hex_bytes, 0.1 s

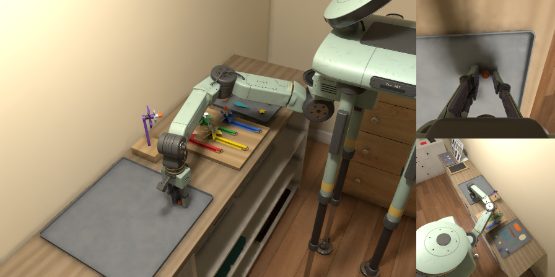R -150 1010 872, 0 100 0, 82 0 -57, 28. Base. Camera 1041, -3 65 76, 100 5 0

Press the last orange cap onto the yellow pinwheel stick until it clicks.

7FE7FF809800800800C37800800800
